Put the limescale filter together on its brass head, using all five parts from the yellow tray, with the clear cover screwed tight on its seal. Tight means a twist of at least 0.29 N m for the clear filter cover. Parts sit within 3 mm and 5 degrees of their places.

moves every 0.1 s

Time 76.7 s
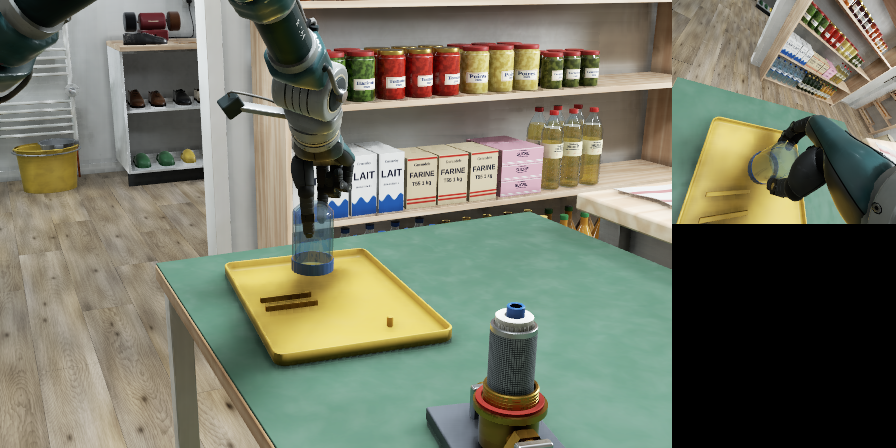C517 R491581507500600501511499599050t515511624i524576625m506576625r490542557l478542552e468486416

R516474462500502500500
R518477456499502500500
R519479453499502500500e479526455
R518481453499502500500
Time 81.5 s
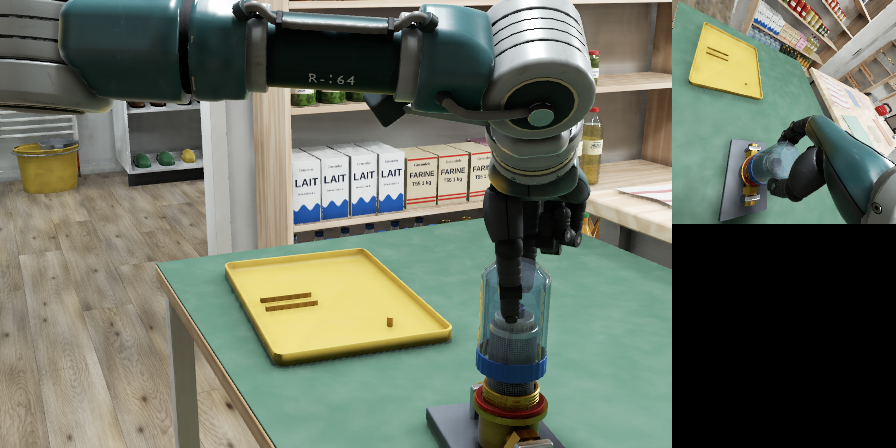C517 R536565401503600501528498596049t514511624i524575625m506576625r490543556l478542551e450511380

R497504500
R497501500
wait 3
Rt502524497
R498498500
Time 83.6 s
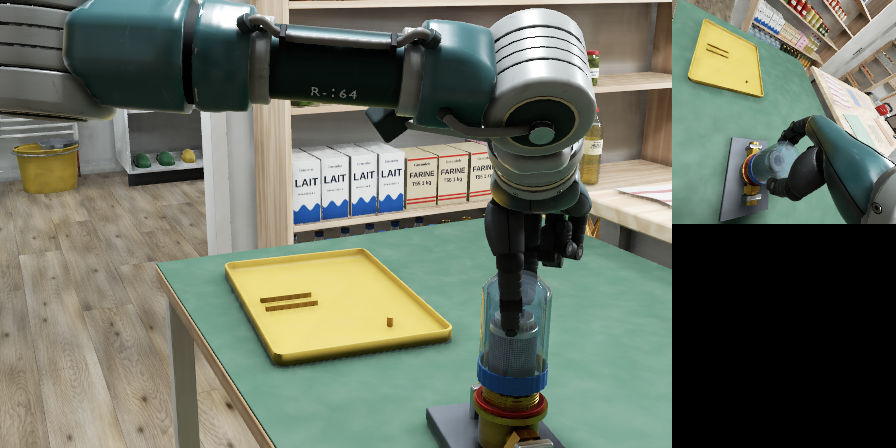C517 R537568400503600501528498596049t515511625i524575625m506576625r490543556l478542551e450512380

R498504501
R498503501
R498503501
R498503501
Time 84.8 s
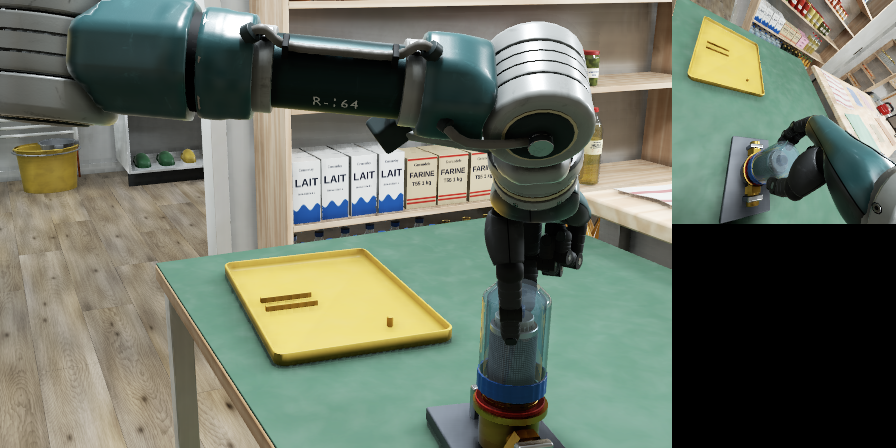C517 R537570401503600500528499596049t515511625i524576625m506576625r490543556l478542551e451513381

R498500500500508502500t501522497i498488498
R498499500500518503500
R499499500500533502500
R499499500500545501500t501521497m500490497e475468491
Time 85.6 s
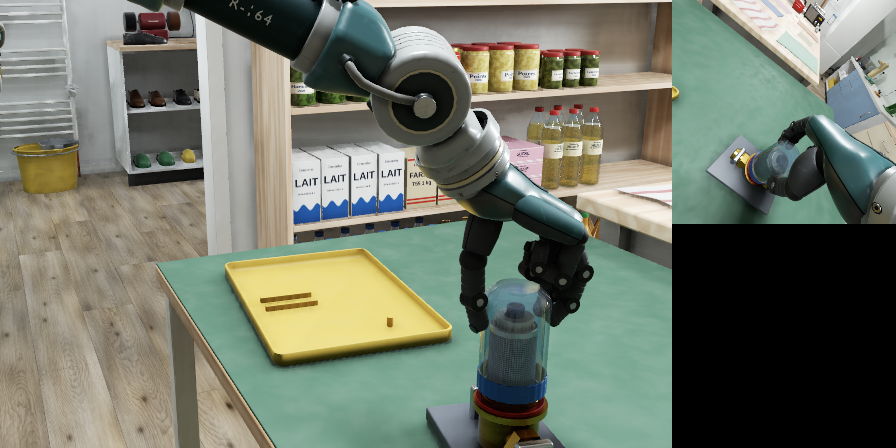C517 R537570400500600501597500525050t515512624i524576625m506577625r490543556l478542551e440487383

R498499498499538500500e520451550
R498499499499537500500
R498499499500536500500e532465577
R498499499500537500500t498519497i498487498e532481577
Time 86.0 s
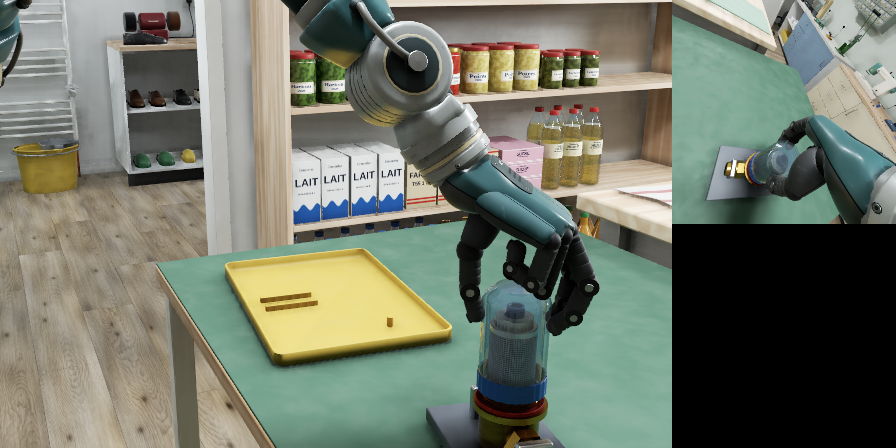C517 R537570400500600500598500478050t517512624i524576625m507577625r490543556l478542551e451467410

R498499499500537500500
R498500500499536500500e522502550
R498500499499536500500e514507524
R497499498500542500500e512512508
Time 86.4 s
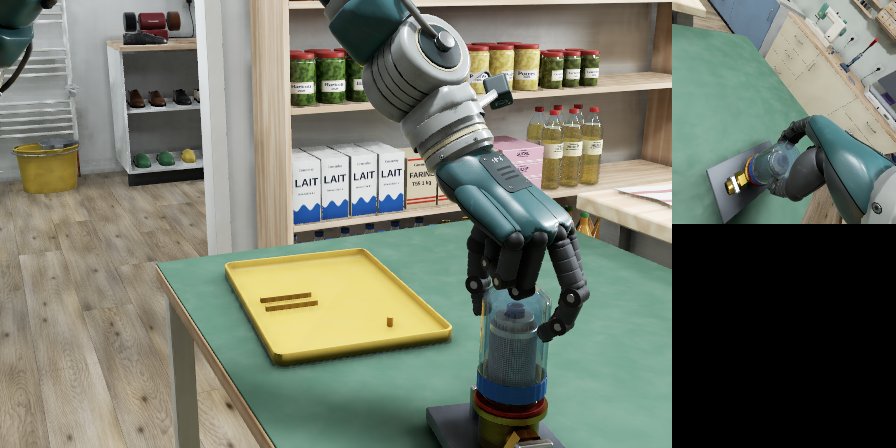C517 R538570400501600500567500426049t515511624i524576626m507577625r490543556l478542551e459465433

R497499498500549501500e514518495
R497500499500553500500e517525482
R496499499500554500500e520533474
R496499499500553500500e522542473
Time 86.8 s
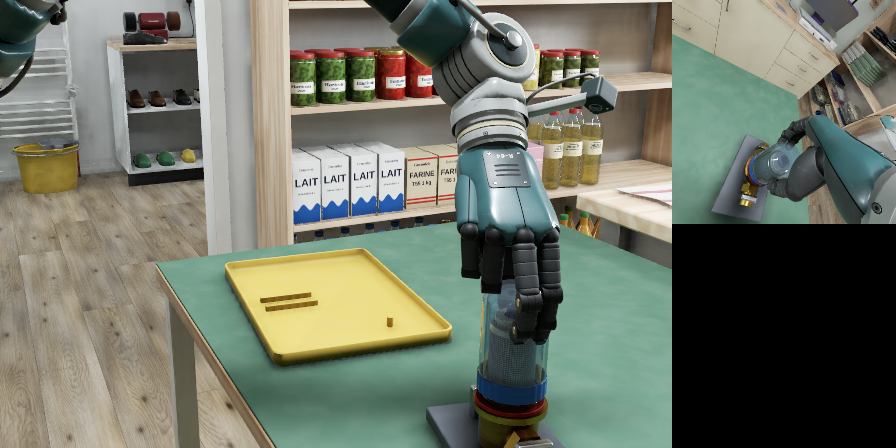C517 R537570399501600500495500400050t514511624i524575626m507577625r490543556l478542551e465474428

R496499499500551501500e523545483
R496499500500534501500t502520497i498490498
hold
hold
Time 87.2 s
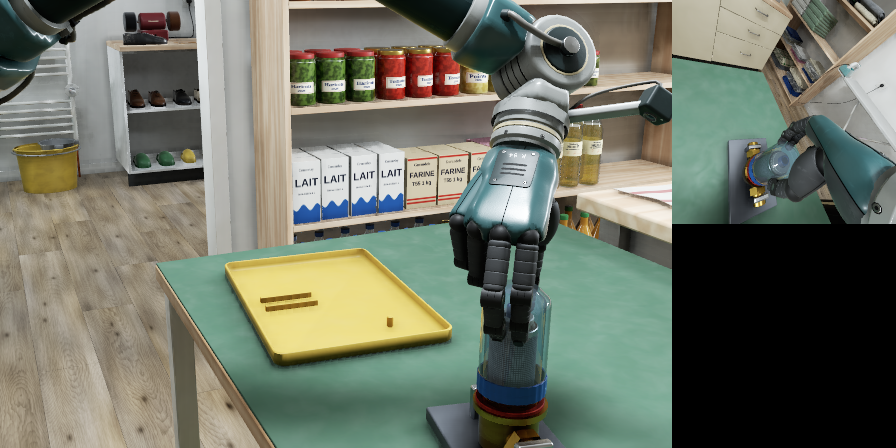C517 R537570399500600499457499410050t514511624i524575625m506576625r490543556l478542551e471485424

R497499501501500500500t502517498i499492499m500492498
R497499502501497500500t500506500i500497500m500497500
R497498501500477500500t499500500i500501500m500501500
R498498501500456500500t498499500m500501500
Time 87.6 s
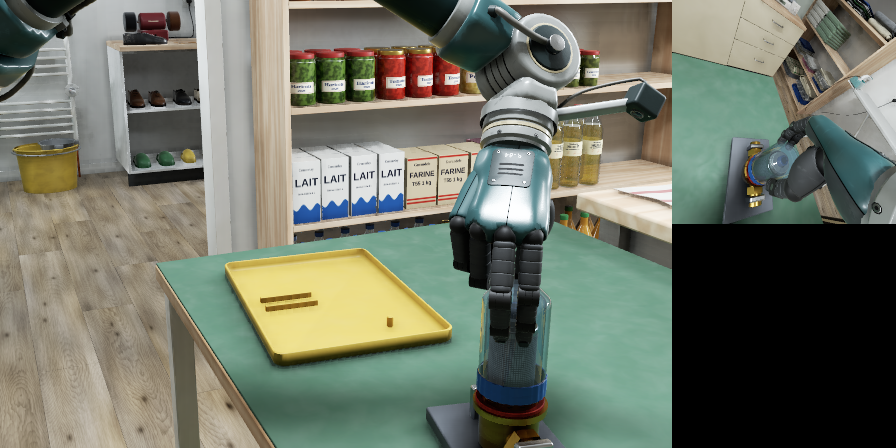C517 R537570399500600500477500403052t515509624i524577626m506577625r490543556l478542551e469482422

R498499501500445500500t498499500i499502500m500502500e473474478
R499500501500443500500t498498500i500502500m500502500
R500500501500443500500t499495500i500505500m500506500r500500501l500500501e471485470
R499500502500444500500t500497500i500509500m500507500r500498503l500499504
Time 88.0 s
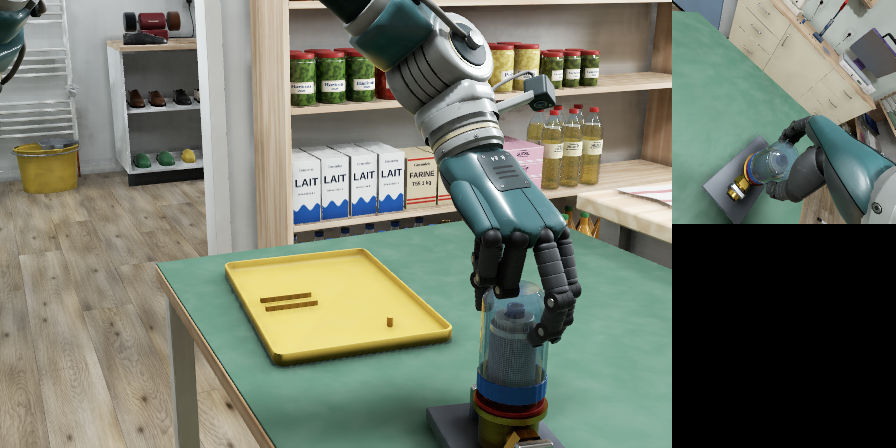C517 R537570399500600500556500417060t514506624i524581626m506582625r490543557l478542551e457473411

R498499502500447499500t501500500i500507500r500497504l500499503e473499464
R498499501500450499500t501502500i500503500r500497504l501498505
R498500501500456500500t501502500m500501500r500499506l500500503
R499500500500463500500l500500503
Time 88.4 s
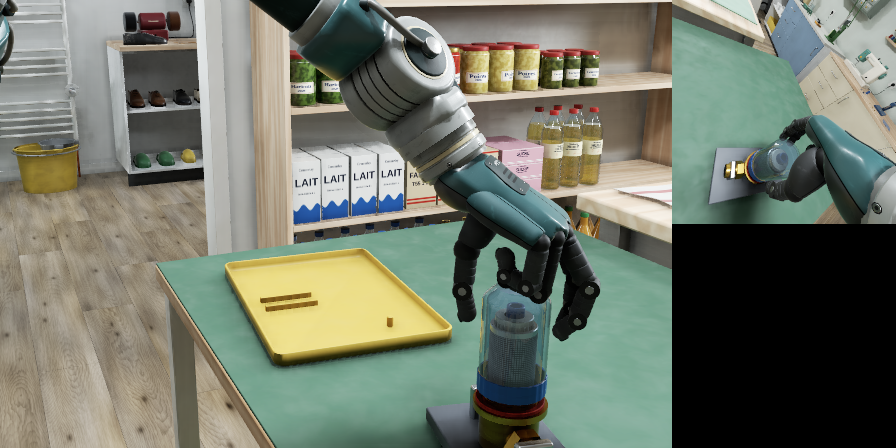C517 R537570400499600500594500466064t514507624i524586626m506585625r490540562l478540556e446474396

R499499500500467499500l500500502
R498499500500468499500r500500502
R498499501500468500500l501500501
R499500502500467500500l501500501
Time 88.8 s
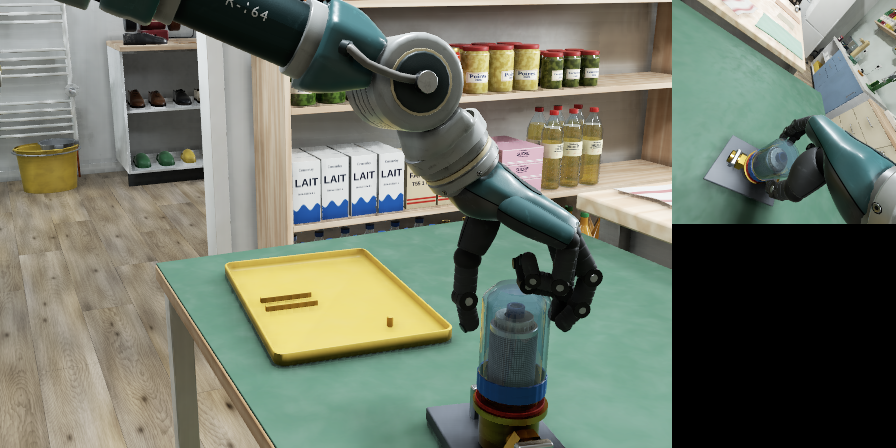C517 R537570400500600500598500519063t515507624i524586626m506586625r490540566l478540558e438490379

R499500502500467500500
R499499502499464500500l500499501
R498499502499459500500
R498499501500455500500t500504500i500497500m500496500
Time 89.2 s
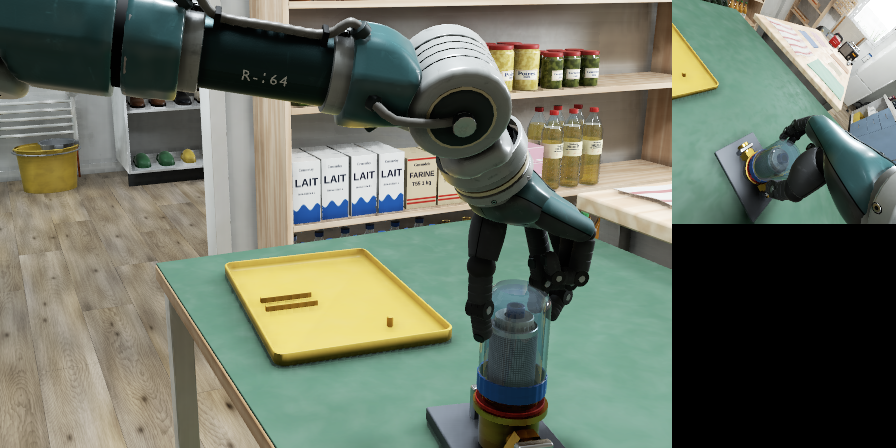C517 R537570400500600500573500569063t515507624i524586626m506585625r490540566l478539560e439507374

R499499501500451500500t500505500i500496500m500495500
R499500501500453500500t500505500m500495500
R498501501500472500500t500505500i500496500m500495500
R498500500499491500500t499500500i500496500m500495500
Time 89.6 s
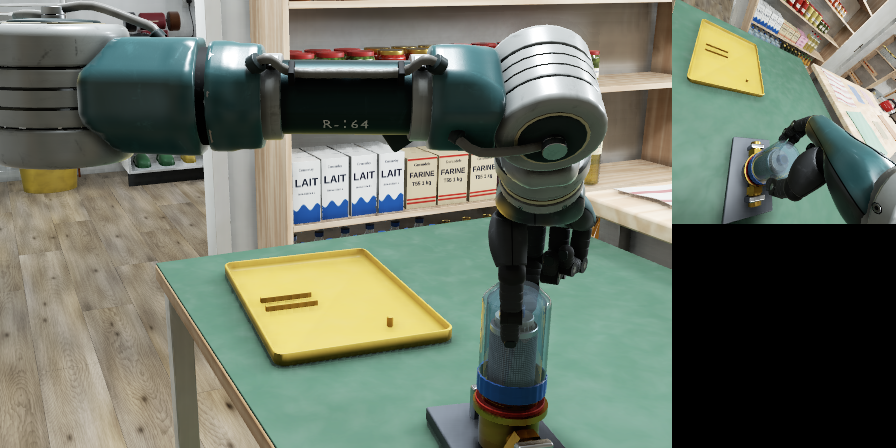C517 R537570401500600501528499596054t516511624i524581626m506579625r490540566l478539560e452520381

R497499499499499500500t499500500i500495500m500495500
R498500499i500494500m500500499
Ri500494500m500501500
Rt499503500i500499500m500498500
Rt500511499i499496499m500494499r500501498l501500499
Rt500518498i499492498m500491498r500500497l501500497
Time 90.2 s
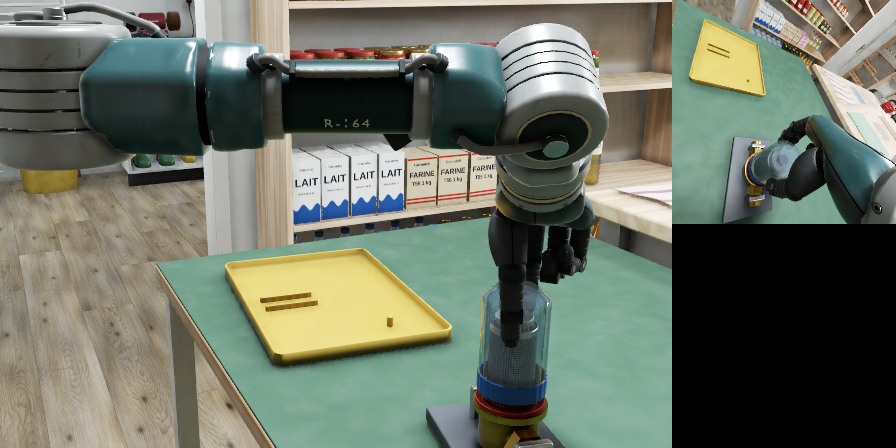C517 R537570401500600500528500596052t516511624i524577626m506578625r490540566l479539559e452520381

R499500499499516500500t501520498i499490498m500490498r500500497
R499500500499539500500r500500497l501500497
R498499499500549499500t500519498r500500497
R498500499501547499500r500500497l501500498
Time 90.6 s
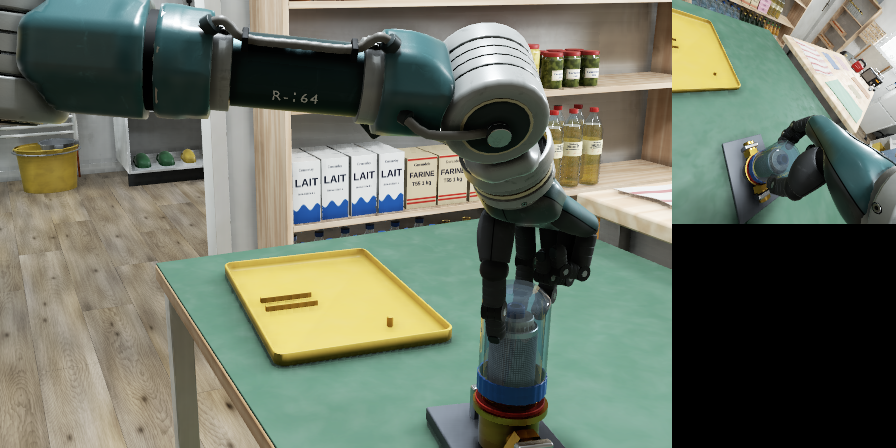C517 R537570400500600500567501574050t515513624i524577625m507578626r490540562l479539556e442511375

R499500499500543500500m499489497r500500497l500500498
R499499499500539500500e493462507
R499499498500536499500i498490498r500501497l500500498
R499499498500534499500
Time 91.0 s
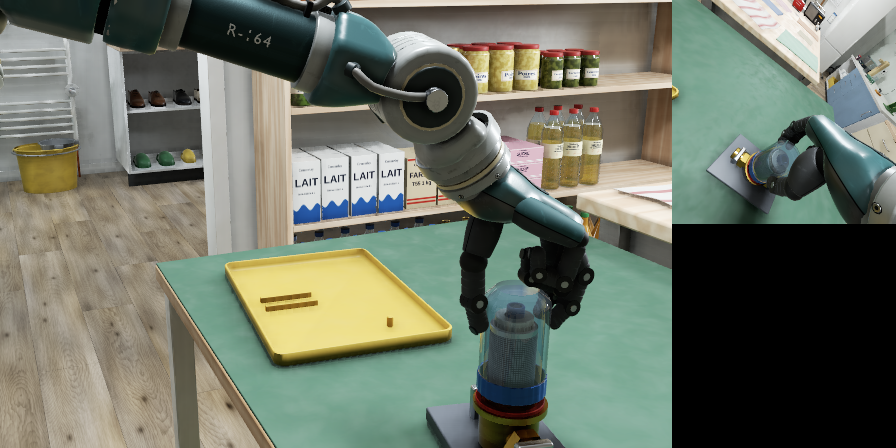C517 R537570400500600500597500525049t516512625i524577625m506577625r490540559l479539553e438494377

R499499498500533500500
R499499499499532500500r499501499l500501499
R498499499499532500500
R498499499500534499500
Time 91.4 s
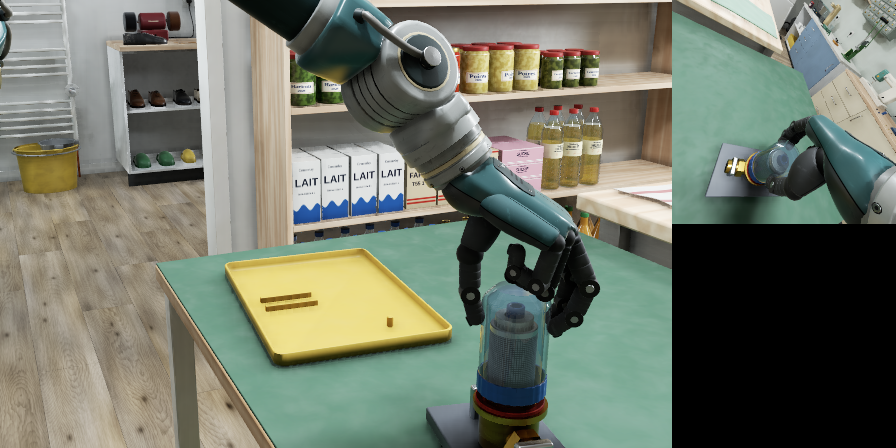C517 R537570400499600500599501484049t517512625i524576625m506577625r490541557l479540552e444476393

R498499499500539499500i499490499m500491498r500502499l500501499
R497499499499544500500e525491539
R497499499499550500500
R497499499500554500500e530507535
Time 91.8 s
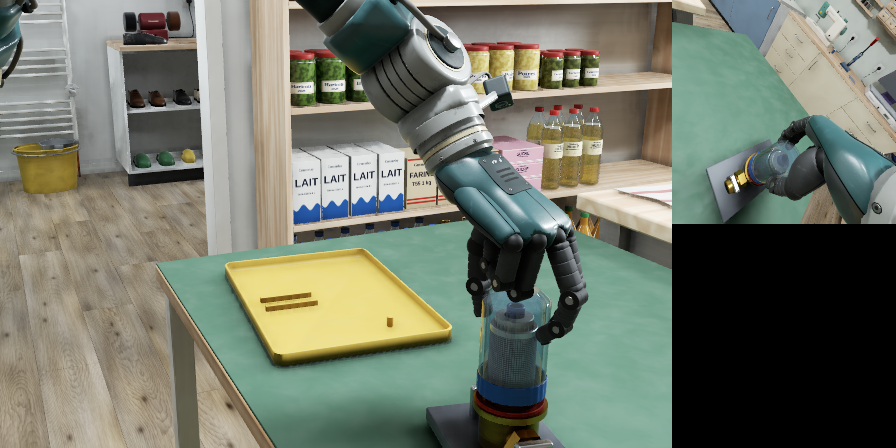C517 R537570400500600500572500431049t517512625i524576625m506577625r490543556l478541551e454471410

R496499499500555500500
R496499499499555500500t499516498i499492499m500492498l500501500
R496499499500555500500t499507499i499497499m500497499e531530524
R496499499500552500500t501500500i500501500m500501500l500499500
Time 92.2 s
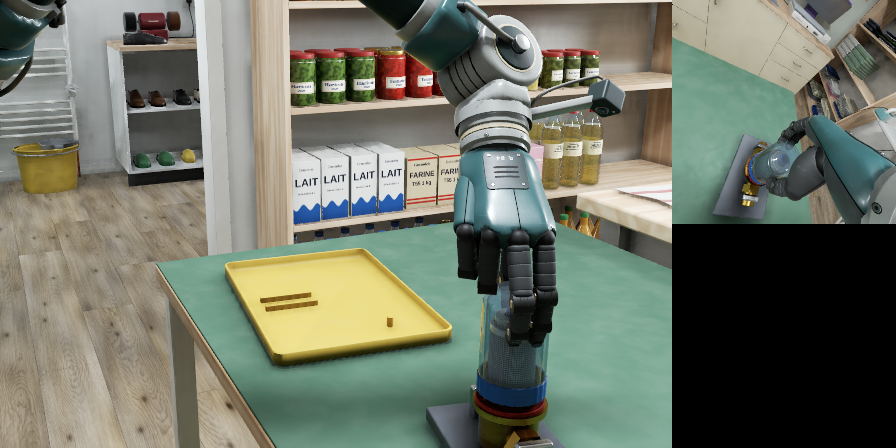C517 R537570400501600500498500400050t516512625i524576625m507577625r490543556l478542551e467478422

R497499500500518501500t501499500i500502500l500499500
R498499500500475501500t501499500i500502500m500502500
R498498500500450500500t500499500i500503500m500503500e477475482
R498498500500444500500t499497500i500505500m500505500
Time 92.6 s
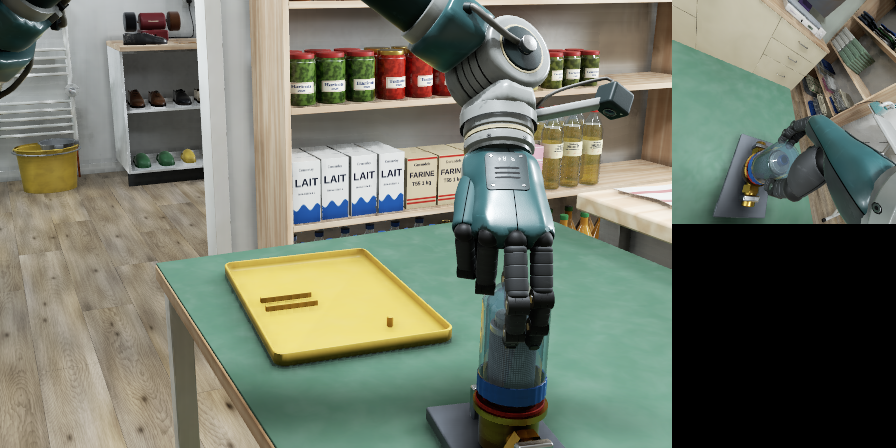C517 R537570399500600500503500400056t518508624i524579625m506579625r490543556l478541551e464476420

R499499501500443500500t498496500i500507500m500506500r500499502l501498502e472482471
R500500501500443500500t498497500m500505500r500498506l501499505
R499500502500445500500t498501500r500499504l501499504e473497464
R498500502500448499500
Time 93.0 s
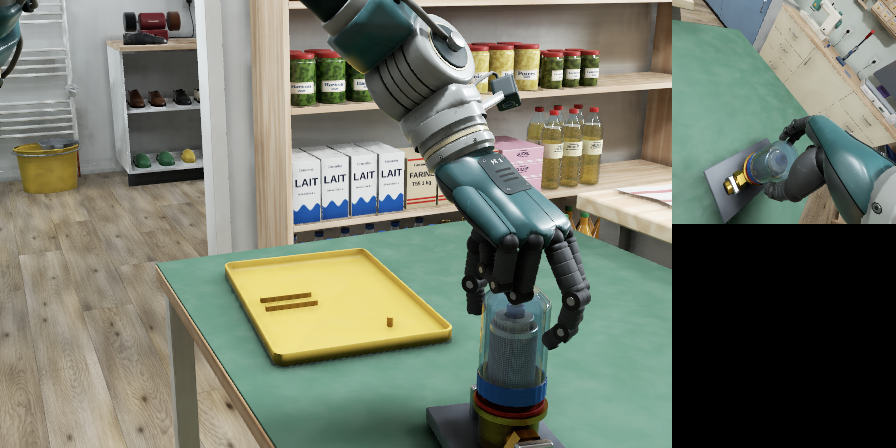C517 R537570399499600500575501434065t515505625i524585625m506586625r490541561l478539555e452471406

R499499502500454499500r500498504l500501503
R499500501500462499500i499500500l500500503
R499500500500467499500t500501500l500500503
R498499500500468500500r500500502
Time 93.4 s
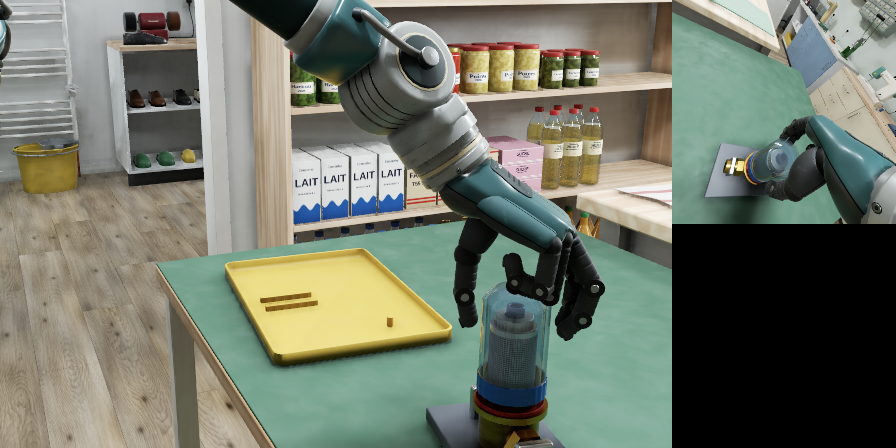C517 R537570399500600500599500487063t515507625i524586625m506586625r490539564l478539558e442479389

R498499501500467500500r500501501l501500501
R499500502500467500500r500501501
R499500503500467500500
R499500502499464500500
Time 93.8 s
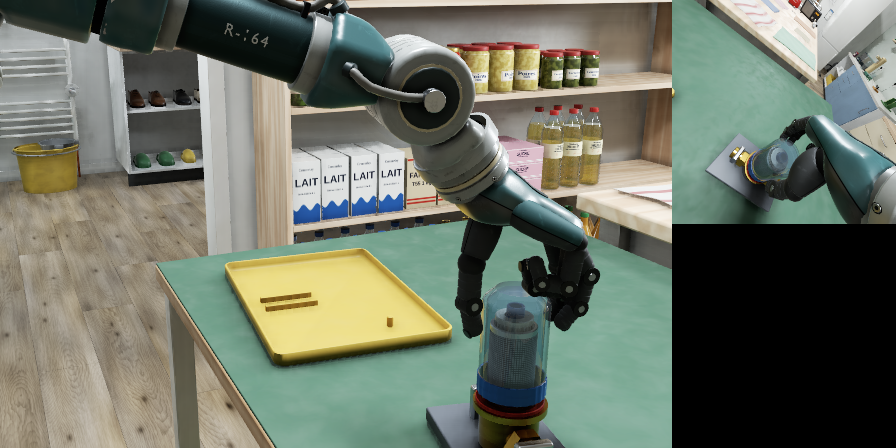C517 R537570400499600501594500534063t515508625i523586625m506586625r490540566l479539559e437498375

R499499502499460499500
R499498502500457499500t500502500i500497500m500497500
R498498501500452500500t500504500i500495500m500495500
R498499500500450500500t500505500i500495500m500495500
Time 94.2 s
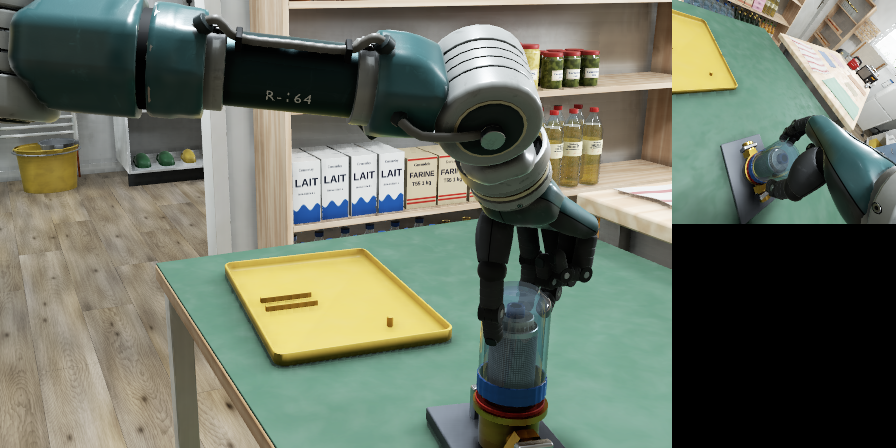C517 R537570400500600500555500584059t515509625i523583625m506583625r490540566l479539559e445514376

R498501501500467500500t500504500i500495500m500495500
Rt500499500i500495500m500495500
Ri500495500m500495500
R498499499499500500500i501500500m500498500
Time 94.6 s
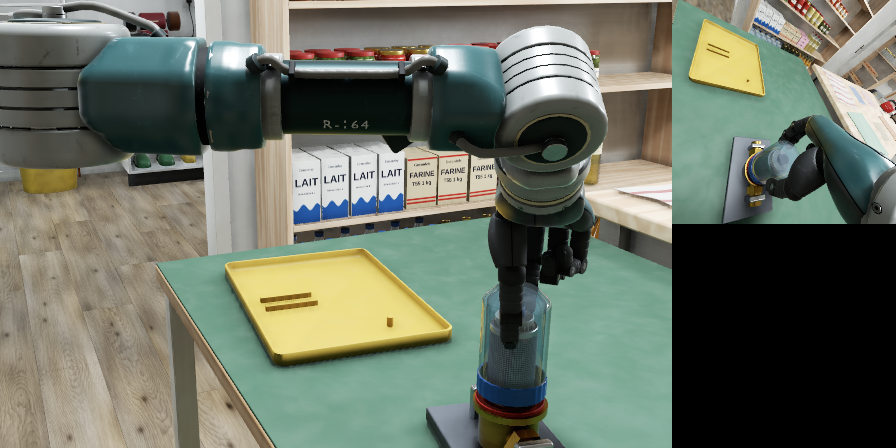C517 R537570401500600501528499596053t516509625i523578625m506578626r490540566l479539559e452520381

Rt500508499i500498499m500498499
Rt500516498i500494499m500495498r500500497l500500498
Rt501520498i499491499m500491498
Rr500500497l500500497
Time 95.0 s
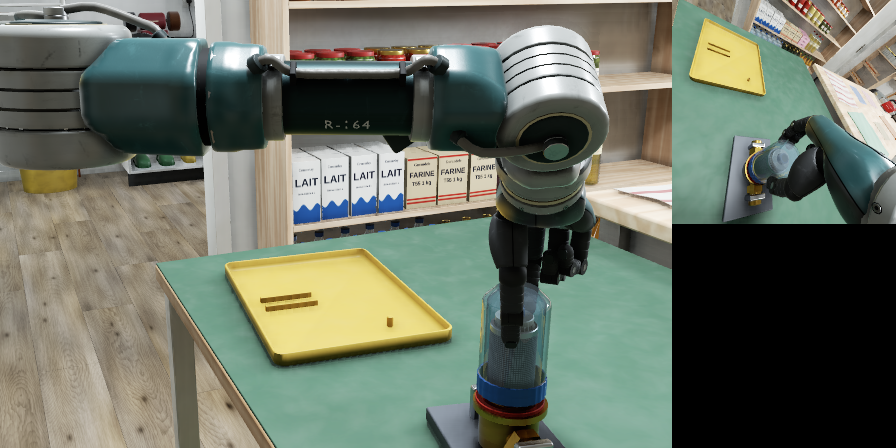C517 R537570400500600500528500596050t516512624i524578625m506578625r490540563l479539558e452520381

R498499500500512500500t500519498i499488499m500489498r500500497
R499499500500534500500r500500497l501501498
R498500499500547500500r500500497l501501498
R498500499500548499500
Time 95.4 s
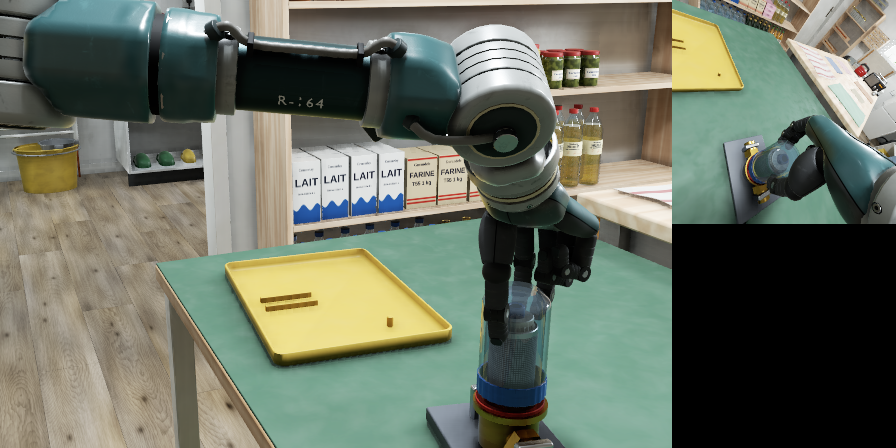C517 R537570400499600500564500577050t515512624i524577626m507578625r490540560l479540555e443511375

R499500499499545500500t502519497i498490498m499489497r500501497l500500498
R499500499500540500500e491463505
R499500499500536499500t503519497l500500498
R498499498499534499500
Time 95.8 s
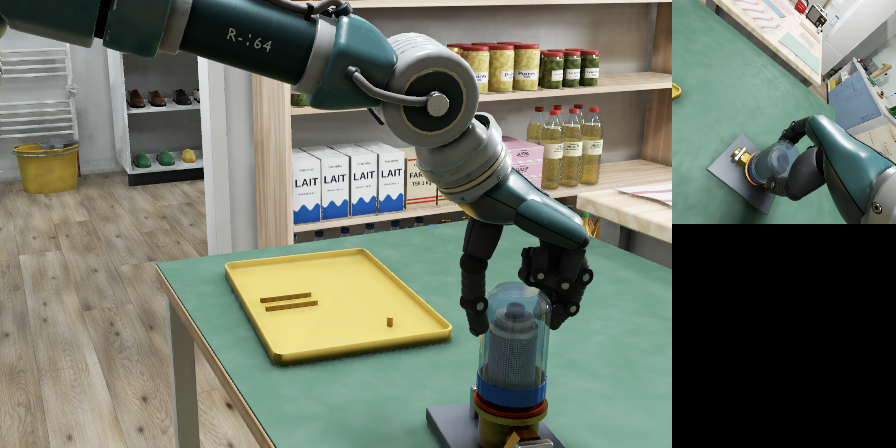C517 R537570400500600501596500527050t516512624i524577625m506577625r490541558l479540553e438495377

R498499499499533500500r499501499l500501499
R498499499500532500500e519457540
R498500499500532500500
R498500500500533500500t499519497r500501499l500501499
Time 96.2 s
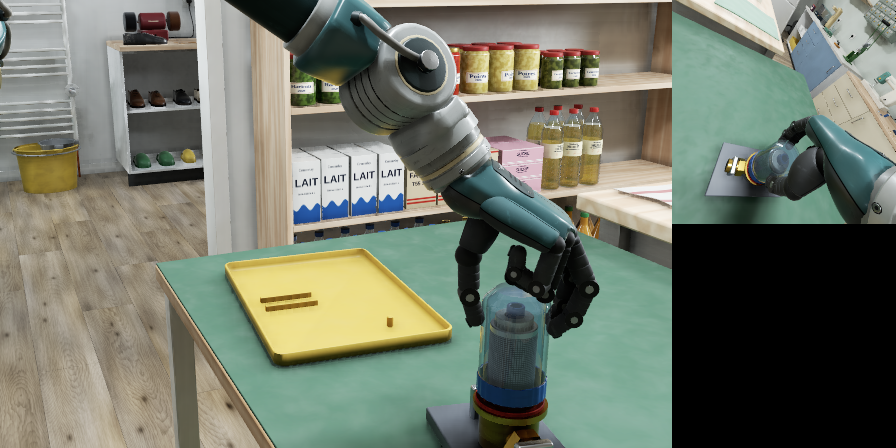C517 R537570400500600501598500480050t518513624i524577625m506577625r490542557l478541552e444476393

R498500500499538500500
R497499499499543500500
R497499499500548500500e524504526
R497500499500553500500
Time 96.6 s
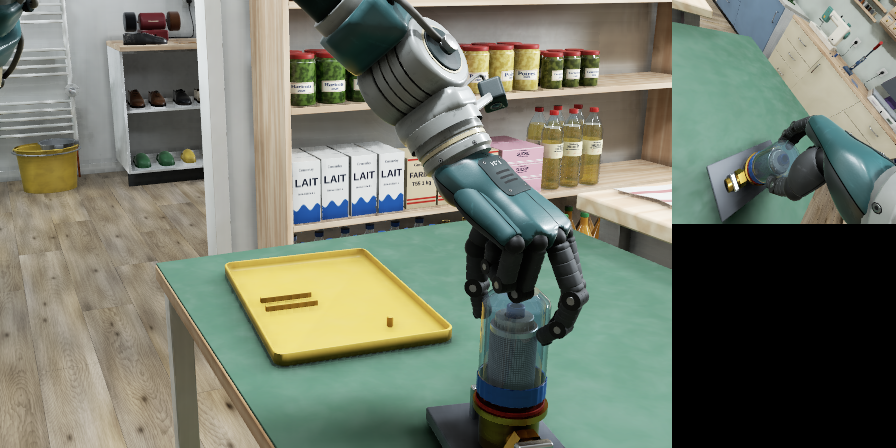C517 R537570400500600500568500427050t517513624i524577625m506577625r490542556l478542551e454470410

R497499499500555500500
R497499499500555500500t499519498m500490498r500501500
R496500499500555500500t500509499i500495499m500495499
R496500499500555501500t501500500i500501500m500501500r500499500e531535523
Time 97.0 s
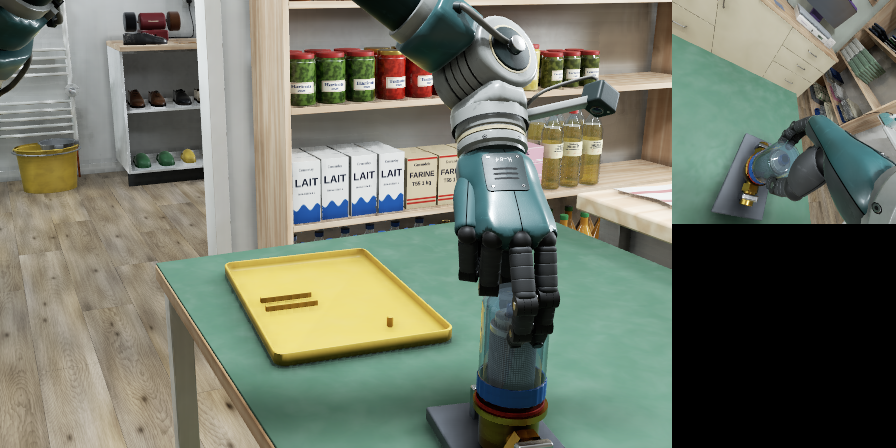C517 R537571400501600500492500400050t516511624i524576625m507577625r490543556l478542551e466479420

R496500500500527501500t501500500i500502500r500499500
R498500500500482500500t501500500i500503500m500502500
R498498499500453500500t500499500i500502500m500502500
R498498500500444500500t499498500i500503500m500504500e473477476
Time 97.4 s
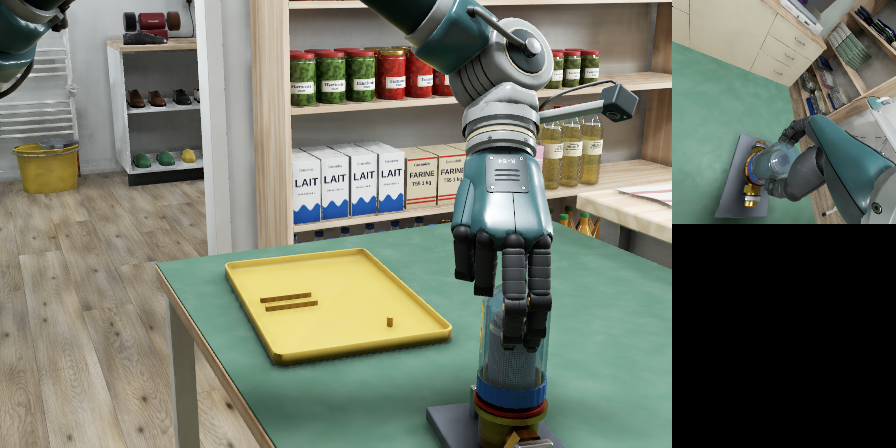C517 R537571399500600500499500400055t518509624i524579625m506579625r490542556l478542551e465478419

R499499501500443500500t498496500i500506500m500507500r500500503l500499501
R500499502500443500500t497497500r500499504l501498505e472489468
R500500502500445500500t498500500i500504500r500499507l500498504
R499499502500448499500l501499506e474504462
